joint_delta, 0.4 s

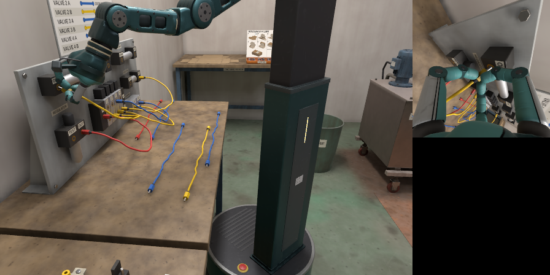R joints -94 60 37 -6 -65 94, 142 690 1089, 68 40 -61, 73 -33 60, 9, tips 0 -15 136, 7 4 131, -14 8 136. Torso joints 786. Base. Camera -690 864 1290, 71 -56 -42, -62 -78 -2

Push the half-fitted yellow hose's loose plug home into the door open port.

R499501505492501500491t500505496i502498501m505494496
